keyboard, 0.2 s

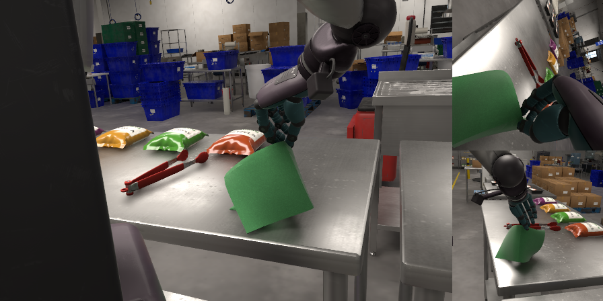R 84 161 611, 12 90 43, -89 -9 44, 3, tips 15 37 125, 21 55 125, 4 53 125, -13 48 122, -27 51 109. Camera 297, -2 27 96, 100 7 0

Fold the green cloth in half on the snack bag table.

> d14 r20 s16 k3 e6 l4 x3
